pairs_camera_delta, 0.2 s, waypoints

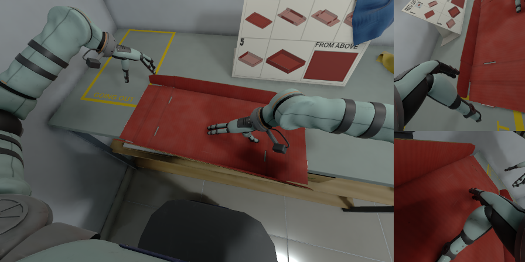R 123 24 502, 6 45 89, -97 -19 16, 81, tips 12 -32 88, 22 122 80, -1 127 88. L -200 -197 530, 3 49 87, -88 42 -21, 81, tips 13 10 103, 18 -88 105, 3 -89 105. Base. Head 12 48. Camera 1237, -5 -46 -89

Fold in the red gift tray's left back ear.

R: position x=+1 y=+7 z=+9 rotation rx=-0.7 ry=+0.5 rz=-0.5 grip=-1 thumb thumb_x=+0 thumb_y=+1 thumb_z=+1 index index_x=+0 index_y=+1 index_z=+0 middle middle_x=+3 middle_y=-12 middle_z=+11 | L: position x=+4 y=-8 z=+33 rotation rx=+0.3 ry=-1.0 rz=-0.8 thumb thumb_x=+0 thumb_y=+0 thumb_z=+0 index index_x=-1 index_y=-2 index_z=+0 middle middle_x=+0 middle_y=-1 middle_z=+0 | base forward=+0 left=+0 turn_left=+0.0 | head pan=-0.2 tilt=+0.0
